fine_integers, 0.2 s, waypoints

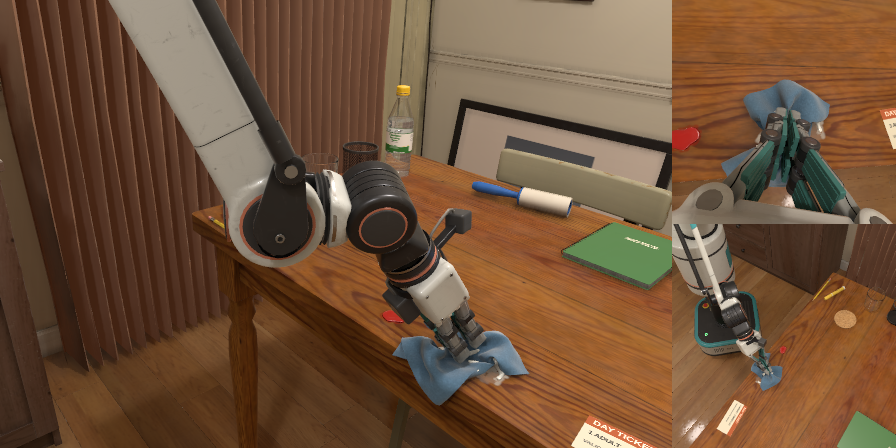R 247 -726 781, 30 -49 -82, -86 -52 0, 2. Camera -335 -590 1197, 91 5 -41, 6 -100 3
24722,-72642,78052,23919,-13464,7511,213

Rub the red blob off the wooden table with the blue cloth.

22957,-73148,77652,24080,-13307,7458,0
